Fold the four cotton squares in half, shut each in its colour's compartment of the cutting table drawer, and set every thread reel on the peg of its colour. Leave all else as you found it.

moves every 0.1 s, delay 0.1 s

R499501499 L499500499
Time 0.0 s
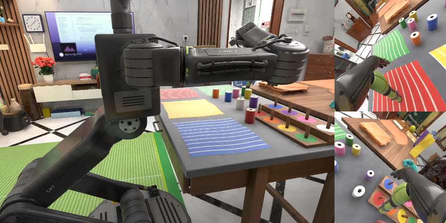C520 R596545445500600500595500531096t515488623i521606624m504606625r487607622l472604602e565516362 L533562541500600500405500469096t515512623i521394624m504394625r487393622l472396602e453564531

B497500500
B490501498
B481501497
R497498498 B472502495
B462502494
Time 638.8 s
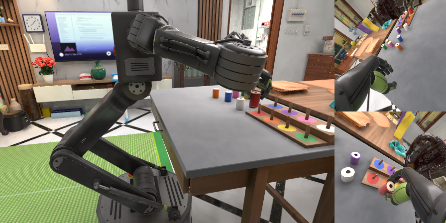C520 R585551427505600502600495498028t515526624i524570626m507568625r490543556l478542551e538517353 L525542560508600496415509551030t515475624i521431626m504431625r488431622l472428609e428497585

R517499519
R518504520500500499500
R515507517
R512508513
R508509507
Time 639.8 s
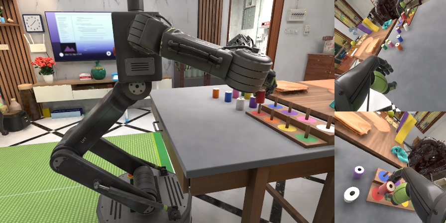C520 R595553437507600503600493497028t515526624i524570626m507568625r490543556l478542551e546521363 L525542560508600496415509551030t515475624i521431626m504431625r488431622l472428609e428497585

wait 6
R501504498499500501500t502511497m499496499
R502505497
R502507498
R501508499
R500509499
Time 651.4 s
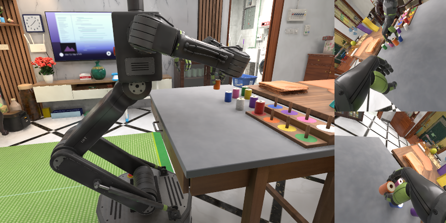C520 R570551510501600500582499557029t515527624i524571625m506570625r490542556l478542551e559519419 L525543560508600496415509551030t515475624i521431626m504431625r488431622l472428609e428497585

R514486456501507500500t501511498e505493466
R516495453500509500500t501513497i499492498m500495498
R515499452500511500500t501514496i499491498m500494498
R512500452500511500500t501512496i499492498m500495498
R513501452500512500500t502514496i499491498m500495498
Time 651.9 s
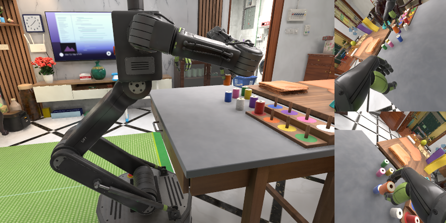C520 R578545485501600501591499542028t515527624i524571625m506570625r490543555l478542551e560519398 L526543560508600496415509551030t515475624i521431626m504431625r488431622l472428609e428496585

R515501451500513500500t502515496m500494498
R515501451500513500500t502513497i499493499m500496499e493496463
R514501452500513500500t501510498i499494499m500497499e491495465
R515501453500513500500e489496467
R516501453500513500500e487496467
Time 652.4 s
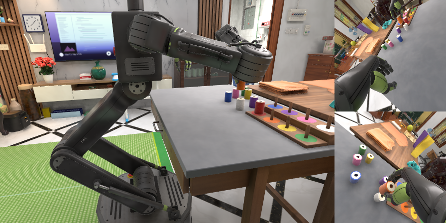C520 R585545459502600502598498518029t515527624i524571625m507570625r490543555l478542551e554518377 L525543560508600496415509551030t515475624i521431626m504431625r488431622l472428609e428497585

R516501452500512500500e485496467
R514501451500511500500e483495467
R514501451500510500500e481494467
R514502453500508499500e481493469
R513504459500506499500e481494474
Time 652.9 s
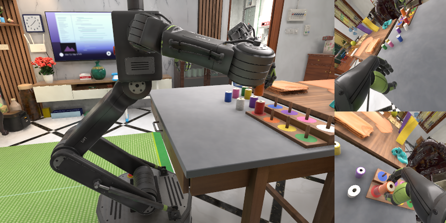C520 R594545432502600502600498497029t515527624i524571625m507570625r490543555l478542551e544516359 L525543560508600496415509551030t515475624i521431626m504431625r488431622l472428609e428497585

R511508466500504500500
R509514476t502511497i499493498
R506517484t502510498i499493499
R503515491
R501513497
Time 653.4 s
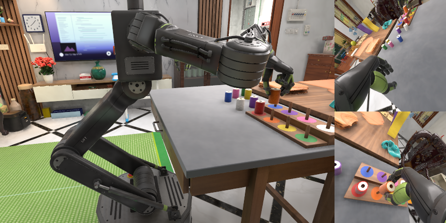C520 R599549418502600502600498492029t515527624i524571625m507570625r490543555l478542551e537516351 L525542560508600496415509551030t515475624i521431626m504431625r488431622l472428609e428496585

hold
R499505500
hold
hold
hold
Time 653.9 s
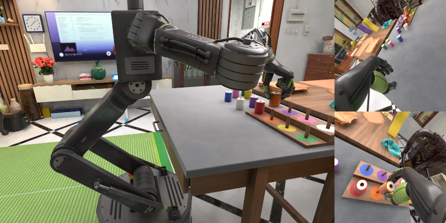C520 R598551418503600502600498492029t516527624i524571626m507570625r490543555l478542551e537516351 L525542560508600496415509551030t515475624i521431626m504431625r488431622l472428609e428496585

hold
R500504500
R500506500
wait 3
R500504500
R500506501
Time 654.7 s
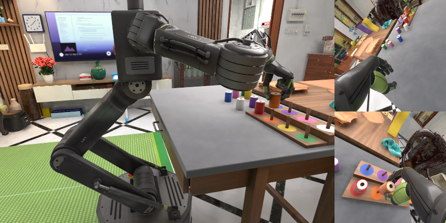C520 R598552418503600502600498492029t516527624i524571626m507570625r490543555l478542551e537517351 L525542560508600496415509551030t515475624i521431626m504431625r488431622l472428609e428496585

R500508502
R500508501
R500508500
R500508500
R500509500
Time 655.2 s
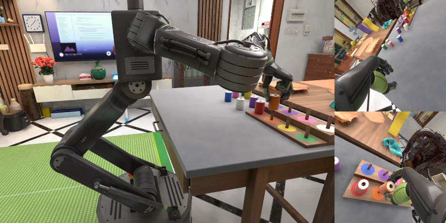C520 R599554419503600501600498492029t516527624i524571626m507570625r490543555l478542551e537518352 L525542560508600496415509551030t515475624i521431626m504431625r488431622l472428609e428496585

R500509500
R500509500
R501509500t501510497m500498500
R500510500
R499510499
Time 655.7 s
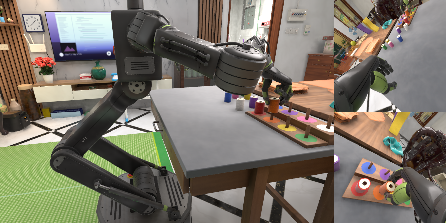C520 R599558419503600501600498492029t515527624i524572626m507570625r490543555l478542551e537519352 L525542560508600496415509551030t515475624i521431626m504431625r488431622l472428609e428496585

R499510499
R500509500
R500509500
R500509500
R500509500
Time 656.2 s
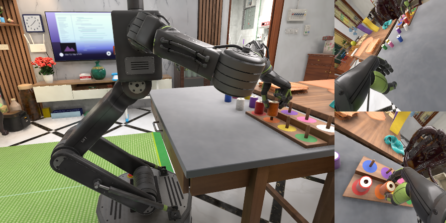C520 R599561419503600501600498492029t515527624i524572626m507571625r490543555l478542551e536520352 L525542560508600496415509551030t515475624i521431626m504431625r488431622l472428609e428496585

R500509500
R500509500
R500509500
R500509500
R500508501
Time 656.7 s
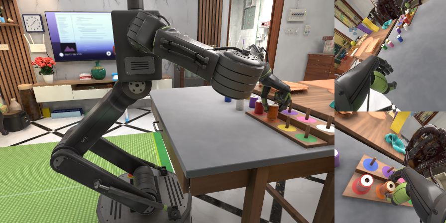C520 R599564419503600501600498492029t515527624i524572626m506571625r490543555l478542551e536522352 L525542560508600496415509551030t515475624i521431626m504431625r488431622l472428609e428496585

R500507501
R499506500t503510498i498492498m500496499
R500500500t504513497i498491498m500495499 L500501500
hold
hold
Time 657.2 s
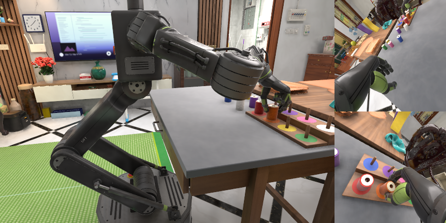C520 R599564419502600501600498492029t515527624i523571626m506570625r490543555l478542551e536522352 L525542560508600496415509551030t515475624i521431626m504431625r488431622l472428609e428496585

hold
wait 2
R500503501t501507498i500495499m500498499
Rt500501500i500500501m500499500
Rt500498500i500502500m500502500
Rt501496500i499504500m500504500
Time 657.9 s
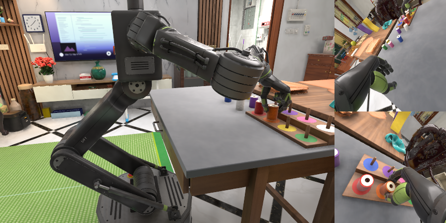C520 R599564419502600501600498492031t514526624i524573626m506571625r490543555l478542551e536522352 L525542560508600496415509551030t515475624i521431626m504431625r488431622l472428609e428496585

Rt501496500i500504499m500504500
Ri500502500m500503500
hold
hold
Rt500495500i500502500m500502500r500499502l500500502
Rr500498506l501498505
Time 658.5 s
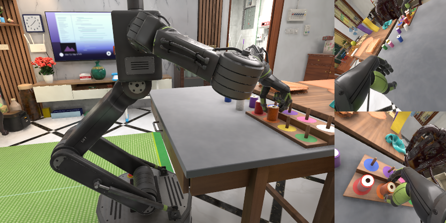C520 R599564419503600502600498492038t515522624i523576626m506575625r490543555l478542551e536522352 L525542560508600496415509551030t515475624i521431626m504431625r488431622l472428609e428496585

Rt500495501r500498505l501497505
Rr500498507l500499504
Rl500500503
Rr500499504l500500503
Rr500500502l500500502
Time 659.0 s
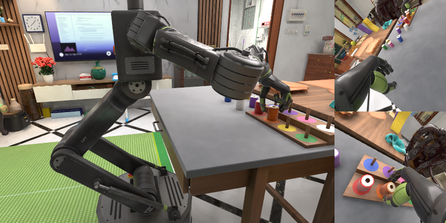C520 R599564419503600502600498492046t515517625i523578626m506577625r490540564l478540557e536522352 L525542560508600496415509551030t515475624i521431626m504431625r488431622l472428609e428496585

hold
Rr500500501l501499501
R500500500l501499501
R500495500
R501489500
R501484499
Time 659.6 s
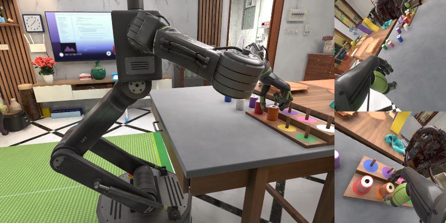C520 R599560419503600502600497492046t515517625i523578626m506577625r490540566l479539560e537521352 L525542560508600496415509551030t515475624i521431626m504431625r488431622l472428609e428496585

R501480505
R503477515500498500500
R505481528500496500500t500499500m500501500
R507488540500494500500
R507496547499492501500i500501500
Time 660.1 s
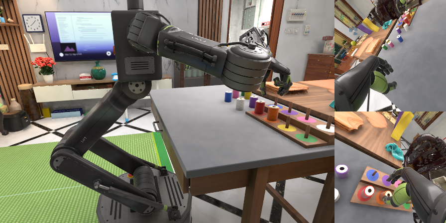C520 R601548431503600502600498498047t515516625i523578626m506578625r490540566l479539560e545519361 L525542560508600496415509551030t515475624i521431626m504431625r488431622l472428609e428496585

R508500548499490501500m500501500e523499536
R508502547500488500500t500499500m500501500e519498533
R506503545500487500500e516499532
R506503545500487500500t500498500i500501500m500501500
R507502547500487500500m500501500
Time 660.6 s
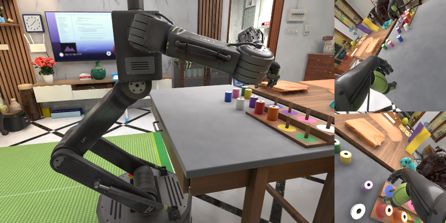C520 R605548458501600500598499520049t515515625i523579626m506579625r490540566l479539560e556519381 L525542560508600496415509551030t515475624i521431626m504431625r488431622l472428609e428496585

R508502549500487500500t500498500i500502500m500502500
R506502549500487500500
R505501547500488499500
R506502546501489499500e506492539
R506505545501491500500t500499500i500501500m500501500
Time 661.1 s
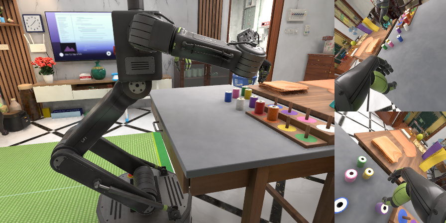C520 R609549485500600500590500543052t515513625i523580626m506581625r490540566l479539560e561517403 L525542560508600496415509551030t515475624i521431626m504431625r488431622l472428609e428496585

R505510545500493500500
R504519538500495500500
R502528523501498499500
R501532509501499499500
R501528500
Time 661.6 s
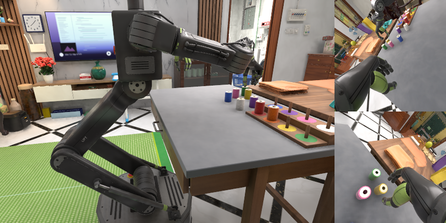C520 R611560502500600499586500551054t515513625i524581626m506581625r490540566l479539560e559520419 L525543560508600496415509551030t515475624i521431626m504431625r488431622l472428609e428496585

R500521498
R500517499
R499513500
R499507500
hold
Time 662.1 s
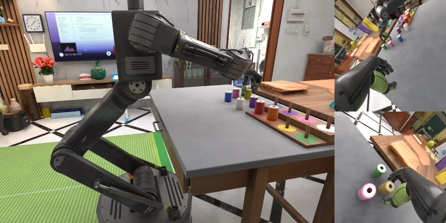C520 R611568502500600500586500551054t515513625i524581626m506581625r490540566l479539560e557524420 L526542560508600496415509551030t515475624i521431626m504431625r488431622l472428609e428496585

hold
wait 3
R499499499
R499498498
hold
hold
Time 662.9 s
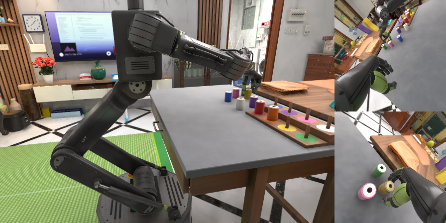C520 R611567502500600500586500551054t515513625i524581626m506581625r490540566l479539560e558524419 L525542560508600496415509551030t515475624i521431626m504431625r488431622l472428609e428496585

hold
R500501501t500503500i500499500m500498500
R500501503t501508499i500496499m500496499r500501498l500500499
R500501502t500505500i500495500m500495500r500501500l500501500
Rt500504500i500495500m500495500l500500501
Rt500504499m500497500l500500501
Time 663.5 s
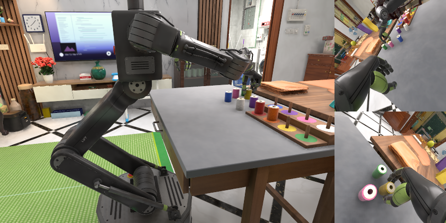C520 R611568503500600500586500551044t515518625i524577625m506577625r490541566l479539559e557524421 L525542560508600496415509551030t515475624i521431626m504431625r488431622l472428609e428496585

Rt500500499i500499500m500499500r500499500
Ri500499500m500499500
Rt500498500
Rt500504500i500497500m500498500l500500499
Rt500503501i500497500m500497500
Rt500504500i500497500
Rt500499500i500499500m500499500
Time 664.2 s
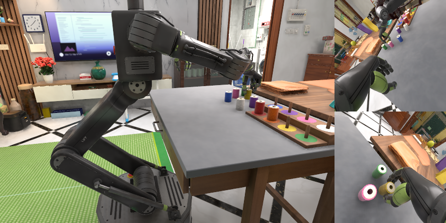C520 R611568503500600500586500551036t515522624i523573625m506573625r490540566l479539559e557524421 L525542560508600496415509551030t515475624i521431626m504431625r488431622l472428609e428496585

Rt499500500m500499500
Rt500503500i500495500m500495500
hold
Rt500504500i500495500m500495500
Rt500499500i500500499m500495500
Rt500503499i500497499m500499499
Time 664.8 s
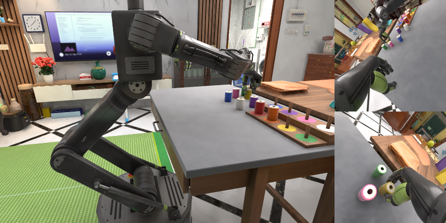C520 R611568503500600500586500551030t515523624i524569626m506568625r490540566l479539559e557524421 L526542560508600496415509551030t515475624i521431626m504431625r488431622l472428609e428496585

Rt501510498i499494499m500497499r500501499l500500499
Rt502517496i499492498m500495497r500500497l501500497
Rt501513498i499493499m500496499
Rm500495498r500500497
R500499499i499492498r500500497l501500498
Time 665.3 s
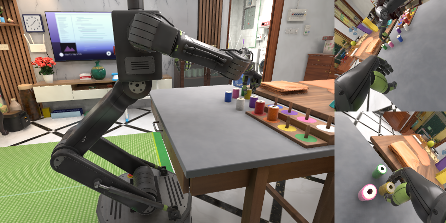C520 R611568503500600500586500551028t515525624i524568625m506567625r490540563l479539557e557524421 L525542560508600496415509551030t515475624i521431626m504431625r488431622l472428609e428496585

R500495499t501513497l500500498
R501489499r500500497l500500498
R501483500m500495498r500500497l500500498e504487501
R500477500t502514496l500501498
R500471497500501501500r500501498l500501498
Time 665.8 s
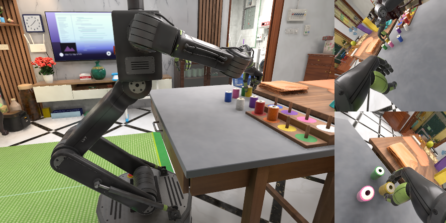C520 R612562503500600500586500551028t515524624i524568625m507567625r490540559l479539554e559519421 L526542560508600496415509551030t515475624i521431626m504431625r488431622l472428609e428496585

R499466491t502515496i499492498m499494498
R497467479501503500500r500501499l500501499
R495472467501505500500i499491498r499501499l500501499
R495481457500506500500t502516496
R495491452500507500500t502517496i499490498m500493498r499501499l500501499e501497459
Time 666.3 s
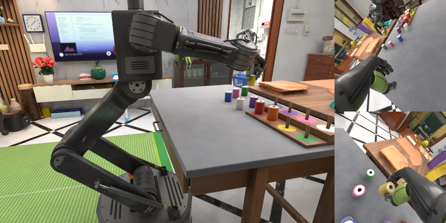C520 R611545492500600501589500545028t515525624i524568625m506566625r490541557l478541552e561515408 L526542560508600496415509551030t515475624i521431626m504431625r488431622l472428609e428496585

R496498450500509500500r500501499
R497500451500510501500
R496501451500511501500
R495502449500512500500
R495501449500512500500
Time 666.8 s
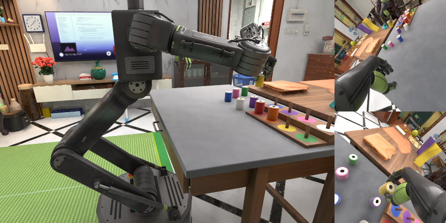C520 R609543465501600501596499528028t515525624i524568626m506566625r490542556l478542551e558517385 L526542560508600496415509551030t515475624i521431626m504431625r488431622l472428609e428496585

R496502450500511501500e488498464
R497501450500512501500e487496465
R496501451500512500500e485497466
R495502452500511500500e482497467
R495502451500510501500
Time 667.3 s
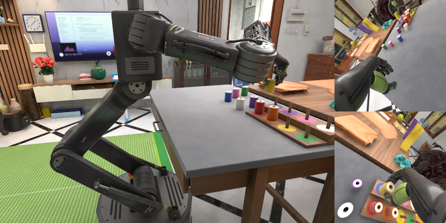C520 R606544438501600502600499506027t515525624i524568626m506566625r490542556l478542551e549516366 L525542560508600496415509551030t515475624i521431626m504431625r488431622l472428609e428496585

R495501450500509501500
R495501450500508500500
R496504451500507500500
R496507453500506500500
R496512460499504500500
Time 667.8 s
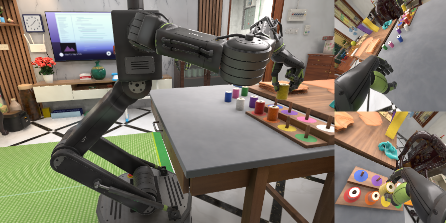C520 R604543411501600502599499490027t515525624i524568626m506566625r490542556l478542551e535513348 L525542560508600496415509551030t515475624i521431626m504431625r488431622l472428609e428496585

R498517471500502500500
R499519483500501501500
R499518492
R499515497
R500510499
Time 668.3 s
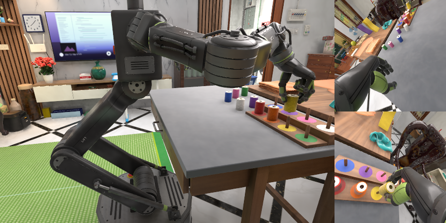C520 R602551399500600501599500487027t515525624i524568626m506566625r490542556l478542551e528513343 L525542560508600496415509551030t515475624i521431626m504431625r488431622l472428609e428496585

hold
R500504500
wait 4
R500504500
R501506500
hold
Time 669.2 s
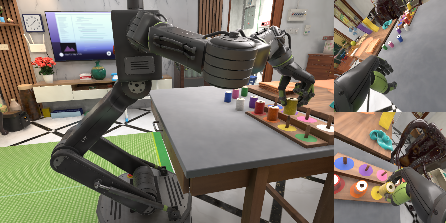C520 R602552399500600501599500487027t515525624i524568626m506566625r490542556l478542551e528514343 L525542560508600496415509551030t515475624i521431626m504431625r488431622l472428609e428496585

hold
R500504500
hold
R500503500500500499500
R500503500501500499500
R499504500501500499500
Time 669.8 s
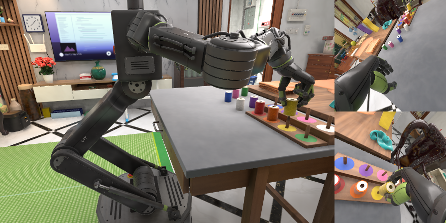C520 R603552400501600502599499487027t515525624i524568626m506566625r490542556l478542551e528514343 L525542560508600496415509551030t515475624i521431626m504431625r488431622l472428609e428496585

R499505500501500499500
R500506500
R500508500
R500510500
R500510499
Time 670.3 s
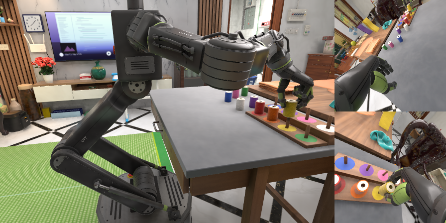C520 R602554400502600503599498487027t515525624i524568626m506566625r490542556l478542551e527514343 L525542560508600496415509551030t515475624i521431626m504431625r488431622l472428609e428496585

R500509499
R500509500
R500510501t503516496i498489497m500494498r500501500
R500509500
R500509499
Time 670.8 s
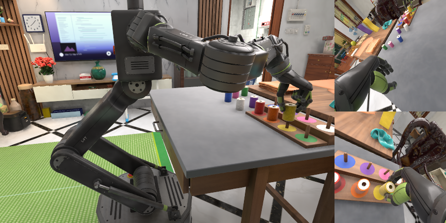C520 R602558400502600503599498487027t515525624i524568626m506566625r490543556l478542551e527515343 L525542560508600496415509551030t515475624i521431626m504431625r488431622l472428609e428496585

R500509499
R500509500e500498499
R500509500
R500509499
R500509500
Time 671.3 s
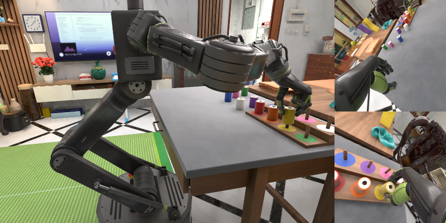C520 R602561399502600503599498487027t516525624i523568626m506566625r490543556l478542551e527515343 L525542560508600496415509551030t515475624i521431626m504431625r488431622l472428609e428496585

R499509500
R499509500
R499510501
R500509501
R500508501
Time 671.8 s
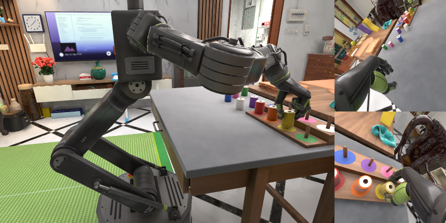C520 R602564399502600503599498487027t515525624i523568626m506566625r490543556l478542551e526516343 L525542560508600496415509551030t515475624i521431626m504431625r488431622l472428609e428496585

R500507501t501516496
R500507501
hold
R500501500 L500501500
hold
